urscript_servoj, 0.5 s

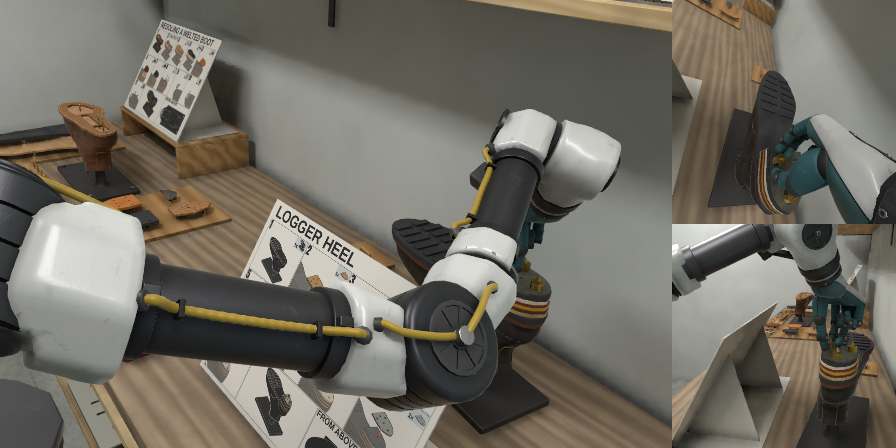R joints 37 56 70 65 -82 -29, 496 -593 237, -1 0 -100, 97 23 -1, 20, tips 15 29 124, 23 64 125, 7 65 125, -10 40 64, -21 39 59. Torso joints 405. Base. Camera -270 -427 658, 89 9 -44, 12 -99 4
servoj([0.6510, 0.9847, 1.2192, 1.1372, -1.4328, -0.5084])
rq_move(201)
set_thumb([0.015, 0.029, 0.124])
set_index([0.023, 0.064, 0.125])
set_middle([0.007, 0.065, 0.125])
set_ring([-0.010, 0.040, 0.064])
set_little([-0.021, 0.039, 0.059])
set_torso([0.405])
set_base([0.000, 0.000, 0.0000])

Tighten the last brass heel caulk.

servoj([0.9870, 0.8756, 0.8226, 1.0769, -1.6697, -1.0746])
set_ring([-0.010, 0.040, 0.066])
